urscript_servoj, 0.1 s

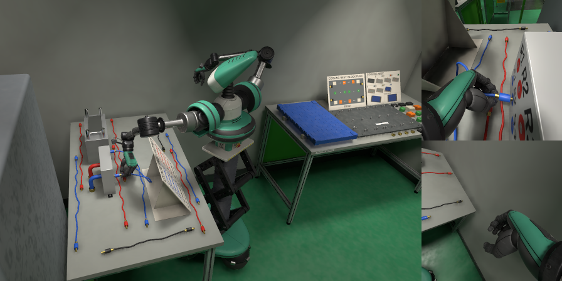R joints -1 131 26 128 103 -55 58, 415 -201 1204, 0 0 -100, 100 0 0, 28, tips 15 25 124, 21 68 125, 4 68 126, -12 69 122, -28 71 109. L joints -42 106 9 102 -98 88 33, 286 555 904, 14 47 -87, 99 -3 15, 0, tips 14 -39 123, 24 -54 125, 6 -47 124, -10 -41 63, -21 -39 57. Torso joints 321. Base. Camera -908 1312 2093, 51 -65 -56, -75 -65 8
servoj([-0.0182, 2.2864, 0.4620, 2.2404, 1.7931, -0.9659, 1.0120]) # right
rq_move(181) # right
set_thumb([0.015, 0.025, 0.124]) # right
set_index([0.021, 0.068, 0.125]) # right
set_middle([0.004, 0.068, 0.126]) # right
set_ring([-0.012, 0.069, 0.122]) # right
set_little([-0.028, 0.071, 0.109]) # right
servoj([-0.7251, 1.8485, 0.1547, 1.7875, -1.7130, 1.5434, 0.5678]) # left
rq_move(255) # left
set_thumb([0.014, -0.039, 0.123]) # left
set_index([0.024, -0.054, 0.125]) # left
set_middle([0.006, -0.047, 0.124]) # left
set_ring([-0.010, -0.041, 0.063]) # left
set_little([-0.021, -0.039, 0.057]) # left
set_torso([0.321])
set_base([0.000, 0.000, 0.0000])

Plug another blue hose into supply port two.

set_thumb([0.015, 0.025, 0.125]) # right
servoj([-0.7240, 1.8481, 0.1542, 1.7875, -1.7132, 1.5444, 0.5683]) # left
set_thumb([0.016, -0.044, 0.122]) # left
set_index([0.022, -0.051, 0.123]) # left
set_middle([0.006, -0.046, 0.123]) # left
set_ring([-0.010, -0.041, 0.060]) # left
set_little([-0.021, -0.039, 0.055]) # left
